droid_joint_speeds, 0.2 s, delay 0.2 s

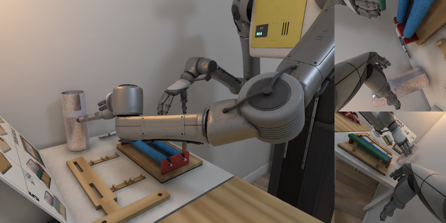R joints -24 14 -15 143 12 -74 -3, 369 -239 81, 9 3 -100, 94 34 10, 104, tips 9 -10 133, 25 112 135, 7 113 135, -11 113 131. L joints 42 18 -54 64 -62 25 24, 693 -119 128, 80 -48 -37, 51 86 0, 104, tips 9 10 133, 25 -113 135, 6 -113 135, -11 -113 132. Torso joints 821. Base. Camera 635 615 351, -25 -93 -28, -97 26 1

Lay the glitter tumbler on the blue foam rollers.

[0.00, 0.00, 0.00, 0.00, 0.00, 0.00, 0.00, 0.00, 0.000, 0.000, 0.000, 0.000, 0.000, 0.000, 0.000, 0.000, 0.000, 0.000, 0.000, 0.000, 0.14, -0.36, 0.19, -0.67, 0.21, 0.22, -0.47, 0.00, 0.000, 0.000, 0.000, 0.000, 0.000, 0.000, 0.000, 0.000, 0.000, 0.000, 0.000, 0.000, 0.000, 0.000, 0.000, 0.00]
